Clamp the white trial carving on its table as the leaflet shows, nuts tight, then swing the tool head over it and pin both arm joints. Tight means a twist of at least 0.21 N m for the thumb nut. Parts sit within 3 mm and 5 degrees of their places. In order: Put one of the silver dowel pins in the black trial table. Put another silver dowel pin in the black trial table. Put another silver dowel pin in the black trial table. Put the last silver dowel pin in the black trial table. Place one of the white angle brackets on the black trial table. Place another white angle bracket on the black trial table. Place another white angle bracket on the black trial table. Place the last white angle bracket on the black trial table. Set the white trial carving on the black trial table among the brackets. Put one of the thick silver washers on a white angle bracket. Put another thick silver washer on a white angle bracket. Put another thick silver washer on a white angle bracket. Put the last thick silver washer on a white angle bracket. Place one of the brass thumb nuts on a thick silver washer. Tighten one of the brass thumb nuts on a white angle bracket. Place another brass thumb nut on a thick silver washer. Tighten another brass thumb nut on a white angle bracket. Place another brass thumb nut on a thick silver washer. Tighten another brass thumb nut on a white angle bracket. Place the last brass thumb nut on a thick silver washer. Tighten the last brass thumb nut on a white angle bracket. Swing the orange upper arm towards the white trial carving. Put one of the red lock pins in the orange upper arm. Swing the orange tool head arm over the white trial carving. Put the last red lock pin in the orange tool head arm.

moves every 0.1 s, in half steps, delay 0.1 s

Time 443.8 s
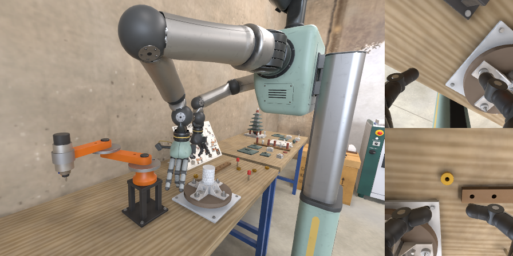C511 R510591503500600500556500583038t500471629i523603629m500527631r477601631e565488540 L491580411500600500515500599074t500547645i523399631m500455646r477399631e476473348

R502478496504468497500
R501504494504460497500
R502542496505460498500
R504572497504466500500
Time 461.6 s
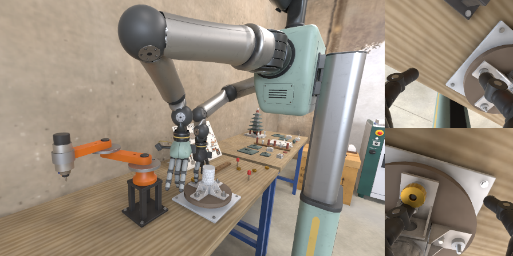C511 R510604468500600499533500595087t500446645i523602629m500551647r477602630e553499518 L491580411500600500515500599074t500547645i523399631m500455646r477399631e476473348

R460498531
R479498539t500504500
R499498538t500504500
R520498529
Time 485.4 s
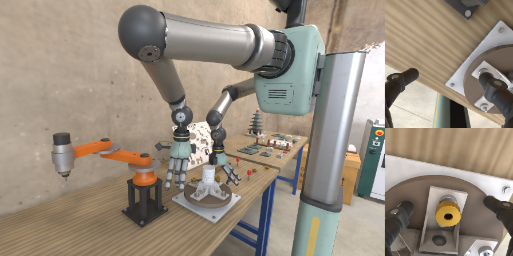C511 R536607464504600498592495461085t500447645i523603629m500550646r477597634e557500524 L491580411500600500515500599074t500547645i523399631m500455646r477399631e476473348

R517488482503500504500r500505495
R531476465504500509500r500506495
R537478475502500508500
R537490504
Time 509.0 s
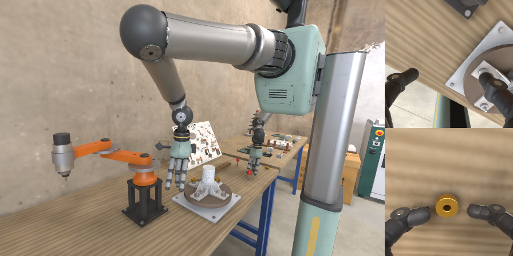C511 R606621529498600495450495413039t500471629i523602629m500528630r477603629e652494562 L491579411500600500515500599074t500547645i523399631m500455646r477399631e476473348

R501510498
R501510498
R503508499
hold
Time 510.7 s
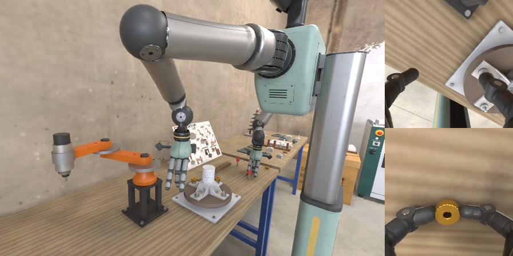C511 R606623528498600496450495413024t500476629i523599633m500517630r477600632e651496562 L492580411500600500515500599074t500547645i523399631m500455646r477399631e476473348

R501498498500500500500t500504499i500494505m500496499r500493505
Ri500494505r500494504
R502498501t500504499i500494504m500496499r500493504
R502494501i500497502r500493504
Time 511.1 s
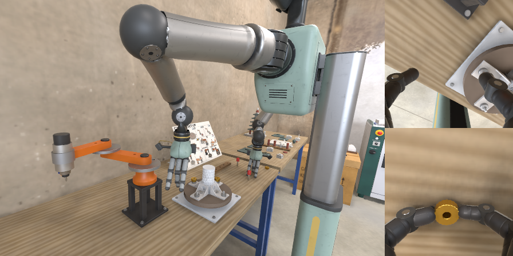C511 R606623529498600496450495413023t500477628i523591639m500517630r477590639e651496562 L492579411500600500515500599074t500547645i523399631m500455646r477399631e476473348

R501480498t500504499m500495498r500493504
R500460496i500497502r500494503
R496436491
R487422482500502500500
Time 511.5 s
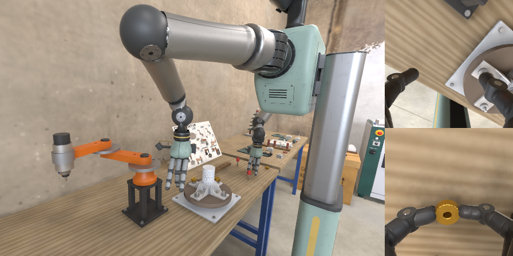C511 R605613527498600496450495414022t500478629i523589640m500517630r477583642e655491562 L492579411500600500515500599074t500547645i523399631m500455646r477399631e476473348

R474416460
R459420441500502500500e457492515
R450436429500504500500e419508519
R442450422
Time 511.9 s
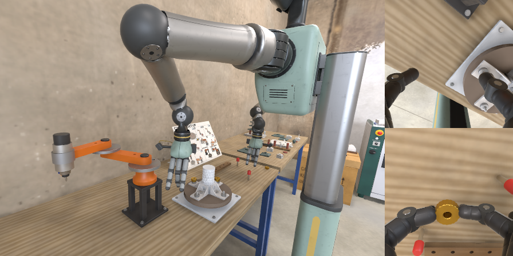C511 R596597514497600496448495415022t500478629i523588641m500517630r477583642e647489564 L492580411500600500515500599074t500547645i523399631m500455646r477399631e476473348

R441464417501502498500
R438472413
R438480409498504499500
R438486406e333524463
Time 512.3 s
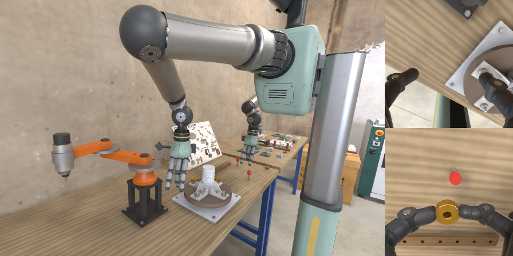C511 R583592498497600496447495415022t500478629i523588641m500517630r477583642e616497564 L491580411500600500515500599074t500547645i523399631m500455646r477399631e476473348

R439492407500504500500e325506449
R437492408e326488434
R439494407500502500500e345480421
R439496407498504499500e366474412
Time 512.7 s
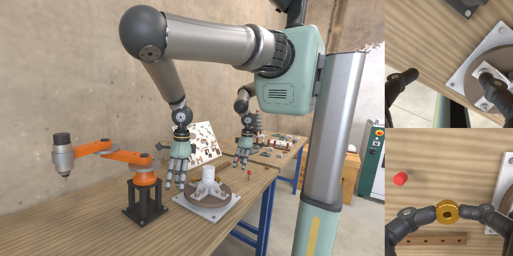C511 R569591478497600496445495416022t500478629i523588641m500517630r477583642e579496550 L491580411500600500515500599074t500547645i523399631m500455646r477399631e476473348

R440498410e394484411
R439496412500502500500e406482409
R441496413499502502500e420480405
R440496410499502502500
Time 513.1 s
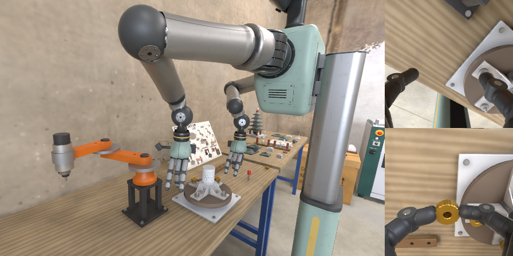C511 R555591459498600496443496418022t500478629i523588641m500517630r477583642e558492530 L491580411500600500515500599074t500547645i523399631m500455646r477399631e476473348

R441496408499504502500
R442500411
R447510418500502500500
R456524427
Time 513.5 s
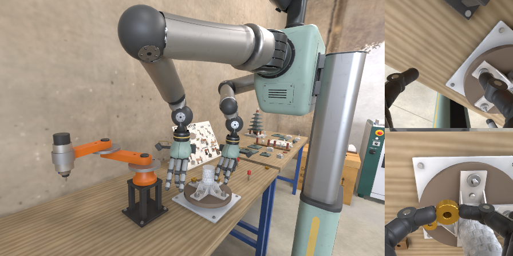C511 R542592440498600496442496419022t500478629i523588641m500517630r477583642e548495510 L491580411500600500515500599074t500547645i523399631m500455646r477399631e476473348

R475540454499502502500
R491548479
R498540495499502502500
R502526501
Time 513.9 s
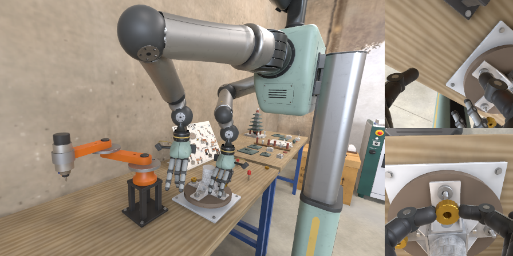C511 R538601433498600496440495420022t500478629i523588641m500517630r477583642e548501503 L491580411500600500515500599074t500547645i523399631m500455646r477399631e476473349

R504512502
hold
hold
R502498501
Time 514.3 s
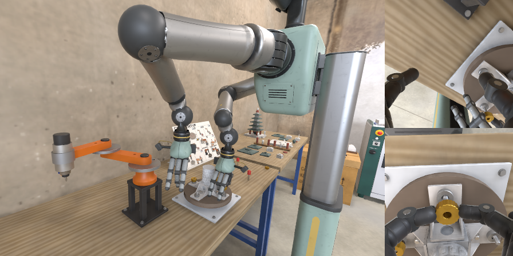C511 R538602433497600496440495420022t500478629i523588641m500517630r477583642e549502503 L491580411500600500515500599074t500547645i523399631m500455646r477399631e476473348

R502500501
R504502502
R506506501
R506508501
R504508500
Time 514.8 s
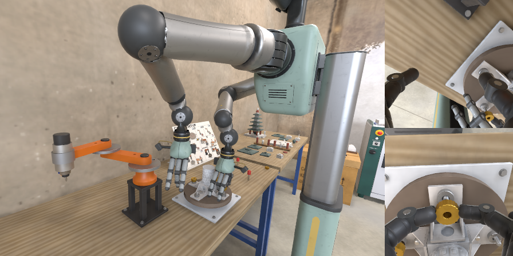C511 R538604433497600496440495420022t500478629i523588641m500517630r477583642e549503503 L491580411500600500515500599074t500547645i523399631m500455646r477399631e476473348

R503508499e509520500
R501508498e511524501
R502508501e511522501
R502506501e508516502
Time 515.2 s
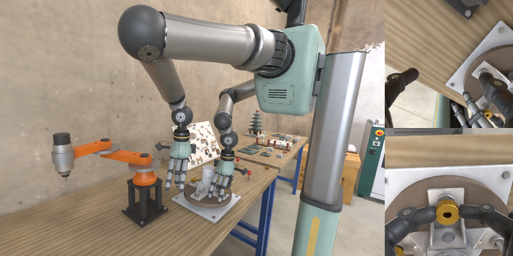C511 R538606433497600496440495420022t500478629i523588641m500517630r477583642e551507503 L491580411500600500515500599074t500547645i523399631m500455646r477399631e476473348

Re504510500
hold
R503498499
hold
hold
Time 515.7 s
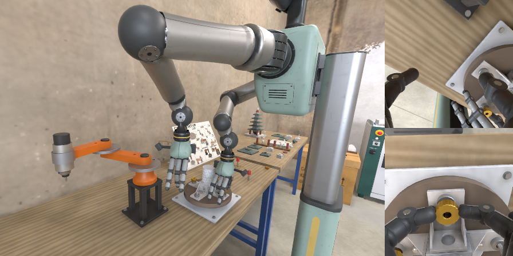C511 R538606433497600496440495420022t500478629i523588641m500517630r477583642e552508503 L491580411500600500515500599074t500547645i523399631m500455646r477399631e476473348

hold
hold
R504498500
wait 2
Rt500502499m500496498
Rt500501500m500499500
Rt500499500m500501500
hold
Rt500498500m500501500
Rm500501500
Rt500496500m500504500
Rt500493500i500506496m500509499r500508496
Rt500490502i500509493m500511500r500514492
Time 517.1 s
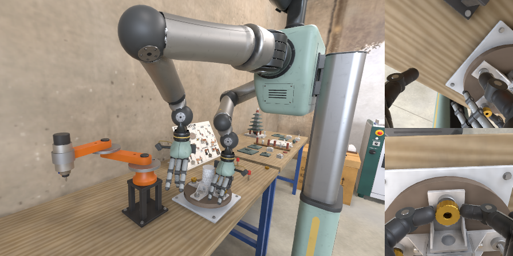C511 R539606433497600496440495420031t500474629i523588640m500522631r477584642e552508504 L491580411500600500515500599074t500547645i523399631m500455646r477399631e476473348

Rt500489505i500509493m500512503r500515490
Rt500488510i500508493m500512508r500512491
Rt500489512i500508494m500511511
Rt500489512m500508512r500505496
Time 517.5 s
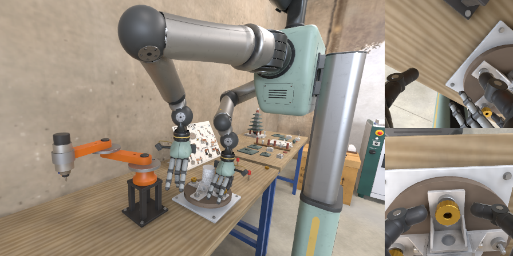C511 R539606433497600496440495420055t500463635i523598633m500536636r477599632e552508504 L491580411500600500515500599074t500547645i523399631m500455646r477399631e476473348

Rt500489508m500510509
Rt500490504i500501499m500510505
Rt500494501m500508502
hold
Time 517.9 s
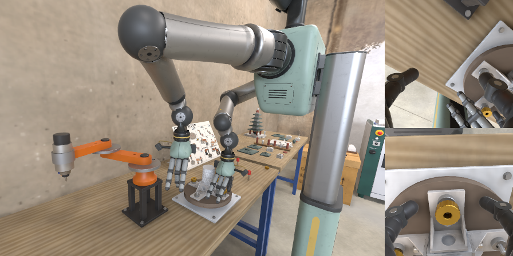C511 R539606433497600496440495420081t500450645i523602630m500548647r477602629e552508504 L491580411500600500515500599074t500547645i523399631m500455646r477399631e476473348

hold
Rt500500499
hold
R495496497t500499500
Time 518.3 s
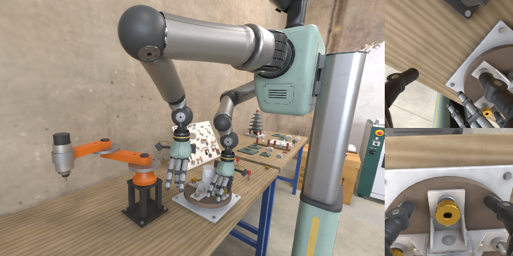C511 R539606433497600496440495420085t500448645i523602629m500551647r477602629e552508504 L491580411500600500515500599074t500547645i523399631m500455646r477399631e476473348

R475484488505500496500
R463476484508500493500
R477484487
hold
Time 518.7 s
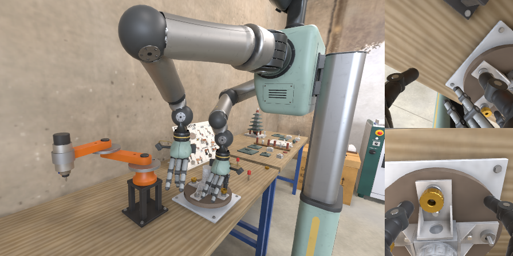C511 R532603431501600500440500420086t500447645i523602629m500551647r477602629e549505497 L491580410500600501515500599074t500547645i523399631m500455646r477399631e476473348

hold
hold
hold
hold
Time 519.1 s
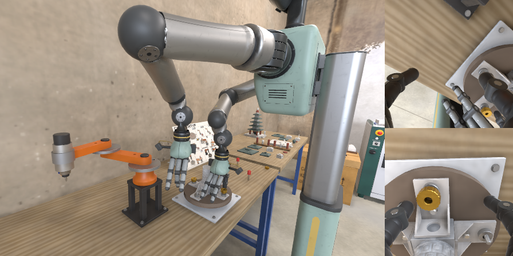C511 R533603431500600500440500420086t500447645i523602629m500551647r477602629e549505497 L491580411500600500515500599074t500547645i523399631m500455646r477399631e476473349

hold
R502498501 B499501500
R503498506 B498502500
R503498511 B497503500
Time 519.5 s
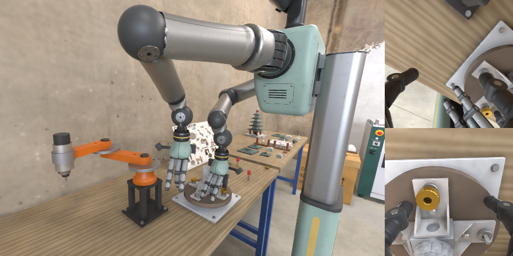C511 R533603431500600500440500420086t500447645i523602629m500551647r477602629e549505497 L491580410500600500515500599074t500547645i523399631m500455646r477399631e476473348

R502498513 B496505500
R501498514 B495506500
R502498517 B495507500
R503498520 B494508500
